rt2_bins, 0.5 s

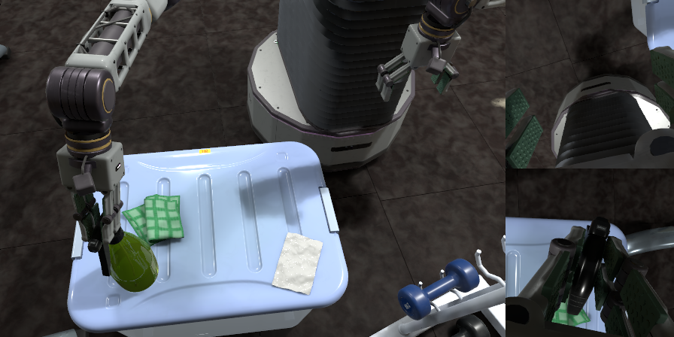R 719 -672 639, 40 -13 -91, -30 -95 0, 21. L 505 -38 647, 0 0 -100, 0 -100 0, 112. Camera 1094 -486 1276, -57 11 -81, 17 98 1

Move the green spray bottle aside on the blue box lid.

0 129 128 137 130 127 128 123 128 127 128 128 128 128 0
